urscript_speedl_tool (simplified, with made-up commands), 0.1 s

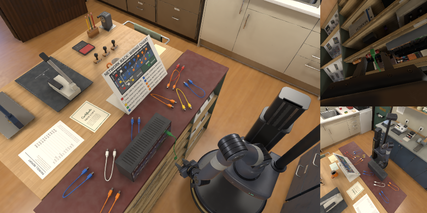R 130 1305 498, -43 64 63, -84 -3 -54, 42. Base. Camera 2005, 0 82 58, 100 0 0

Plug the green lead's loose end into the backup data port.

speedl(in_tool([-0.002, -0.003, 0.024, 0.00, 0.00, 0.00]), a=5)
rq_move(157)
set_base([0.000, 0.000, 0.00])
